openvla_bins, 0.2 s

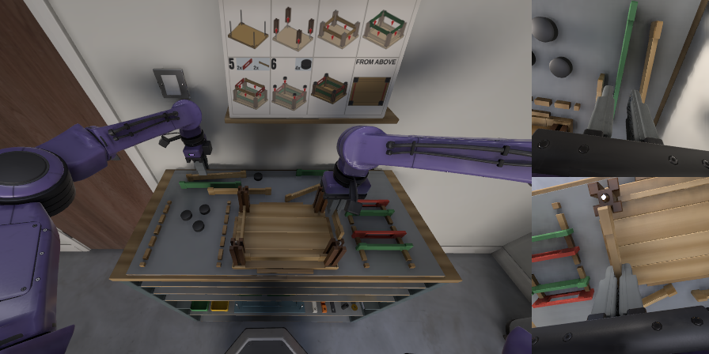R 183 86 518, 0 69 72, -100 0 1, 7. L -223 -28 689, 0 69 73, 1 -73 69, 20. Base. Camera 592, 0 -69 -72

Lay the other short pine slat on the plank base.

128 129 130 128 128 128 0 128 128 128 128 128 128 55 128 128 128
